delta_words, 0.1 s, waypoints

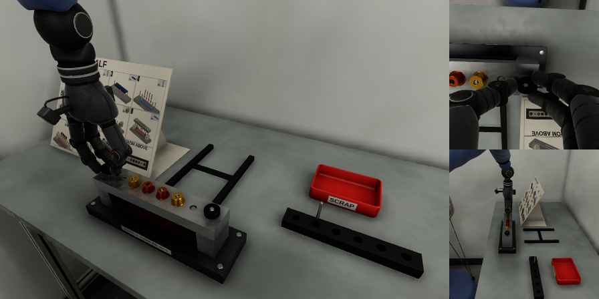R -247 310 432, 0 100 0, -87 0 49, 16, tips 0 -21 176, 15 20 178, -15 16 177. Base. Camera 435, 0 54 84, 100 1 0

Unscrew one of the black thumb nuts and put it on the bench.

R right 0 ccw 14 close 15t500514495i500489496m500493497 B500500500
